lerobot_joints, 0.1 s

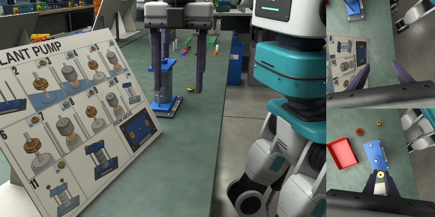R joints 102 14 -84 83 -78 100 -150, 462 -23 183, -1 0 -100, -65 76 0, 26. L joints 116 48 -106 97 -73 92 -65, 470 253 168, 0 0 -100, -92 38 0, 76. Torso joints 354. Base. Camera 614 889 363, -16 -92 -36, -98 17 0
{"right_j1.pos": 102.5, "right_j2.pos": 13.7, "right_j3.pos": -84.4, "right_j4.pos": 82.9, "right_j5.pos": -78.4, "right_j6.pos": 100.2, "right_j7.pos": -149.9, "right_grip.pos": 20, "left_j1.pos": 116.3, "left_j2.pos": 48.1, "left_j3.pos": -106.0, "left_j4.pos": 97.3, "left_j5.pos": -72.5, "left_j6.pos": 91.7, "left_j7.pos": -65.4, "left_grip.pos": 59, "t1.pos": 354.1, "forward.pos": 0.0, "left.pos": 0.0, "turn_left.pos": 0.0}

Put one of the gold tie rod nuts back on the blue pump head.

{"right_j1.pos": 101.1, "right_j2.pos": 12.0, "right_j3.pos": -84.5, "right_j4.pos": 81.3, "right_j5.pos": -80.3, "right_j6.pos": 99.1, "right_j7.pos": -159.2, "right_grip.pos": 0, "left_j1.pos": 116.3, "left_j2.pos": 48.1, "left_j3.pos": -106.0, "left_j4.pos": 97.3, "left_j5.pos": -72.5, "left_j6.pos": 91.7, "left_j7.pos": -65.4, "left_grip.pos": 59, "t1.pos": 354.1, "forward.pos": -0.1, "left.pos": 0.0, "turn_left.pos": 0.0}
